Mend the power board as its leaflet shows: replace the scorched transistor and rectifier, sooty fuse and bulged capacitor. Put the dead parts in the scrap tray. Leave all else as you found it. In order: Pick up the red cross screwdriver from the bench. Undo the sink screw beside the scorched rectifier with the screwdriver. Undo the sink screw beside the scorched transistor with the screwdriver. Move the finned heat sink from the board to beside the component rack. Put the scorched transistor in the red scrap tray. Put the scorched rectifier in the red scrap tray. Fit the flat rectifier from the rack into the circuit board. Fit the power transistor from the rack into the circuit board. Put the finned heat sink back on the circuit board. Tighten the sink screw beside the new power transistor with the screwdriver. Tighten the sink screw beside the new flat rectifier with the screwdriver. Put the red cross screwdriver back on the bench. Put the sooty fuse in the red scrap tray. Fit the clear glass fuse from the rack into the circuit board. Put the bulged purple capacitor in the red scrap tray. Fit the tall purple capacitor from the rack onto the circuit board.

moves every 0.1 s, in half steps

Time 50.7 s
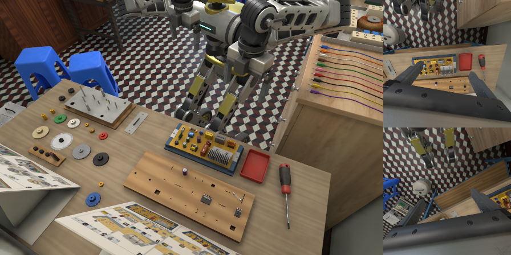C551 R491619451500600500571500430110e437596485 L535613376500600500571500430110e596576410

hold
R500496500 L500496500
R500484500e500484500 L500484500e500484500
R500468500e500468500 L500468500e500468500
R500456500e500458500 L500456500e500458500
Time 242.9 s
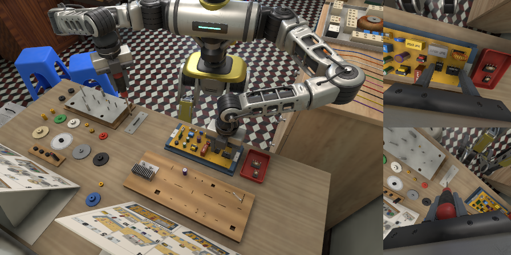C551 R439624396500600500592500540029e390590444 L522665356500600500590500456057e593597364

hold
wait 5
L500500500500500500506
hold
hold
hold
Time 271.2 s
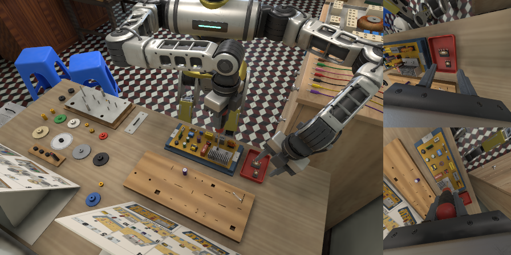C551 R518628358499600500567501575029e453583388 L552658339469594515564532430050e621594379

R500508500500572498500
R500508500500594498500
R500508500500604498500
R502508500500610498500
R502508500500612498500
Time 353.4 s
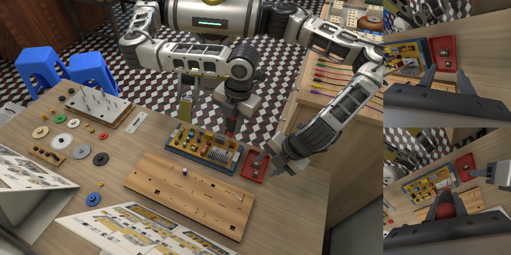C551 R525628354500600500573500431029e462584387 L552658339469594515564532430050e620593379

R502500500500606498500
R502500500500606498500
R504498500500608498500
R504498500500608498500
R502498498500606498500
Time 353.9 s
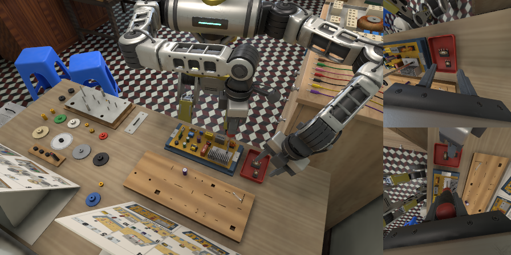C551 R526628354499600500481500402029e462584387 L552658339469594515564532430050e620593379

R502498500500606498500
R502498500500608498500e500506500
R502498500500608498500
R502498500500606498500
R502498500498606498500
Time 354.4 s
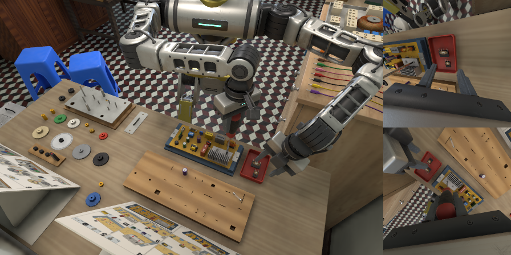C551 R526628354499600500407499462029e463584387 L552658339469594515564532430050e621594379

R502498500498608498500
R502498498500608498500
R502498498500608498500
R502498500500608498500e498504498
R502498500498608498500
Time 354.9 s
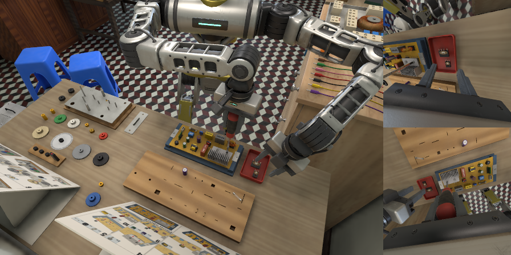C551 R526628354499600500418499558029e463584387 L552658339469594515564533430050e620593379

R502498500498606498500
R500498498500596498500
R500500498500580498500
R500500500500550498500
hold
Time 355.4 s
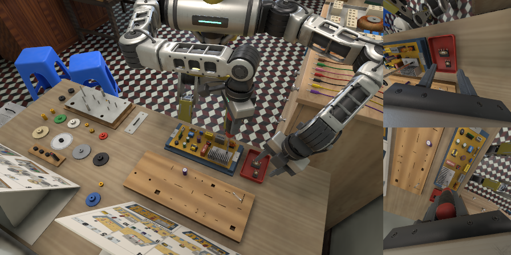C551 R526628354499600500481500598029e463583387 L552658339469594515564532430050e620592379

hold
hold
R500492500 L500500500500500500505e502510502
R500482500500498498500
R502458500500490498500
